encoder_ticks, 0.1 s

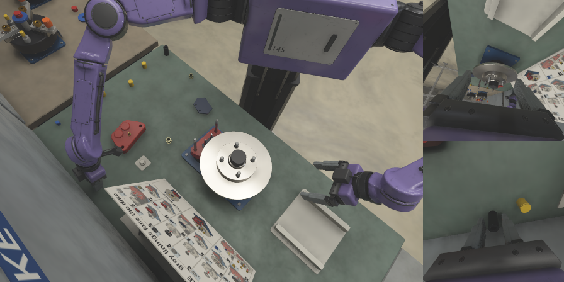R joints 96 66 43 72 -73 -47 56, 519 -566 32, 21 -15 -97, 58 81 0, 37. L joints 111 49 51 107 -22 -59 -68, 435 102 198, -22 -60 -77, 94 -35 0, 94. Torso joints 846. Base. Camera 707 -172 888, -44 -4 -90, -18 98 5
3140,2797,2535,2871,1219,1516,2684,37,3312,2604,2628,3269,1796,1378,1279,94,846,0,0,2048

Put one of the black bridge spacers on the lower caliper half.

3139,2796,2535,2870,1220,1516,2684,31,3312,2604,2628,3269,1795,1379,1278,94,846,0,0,2048
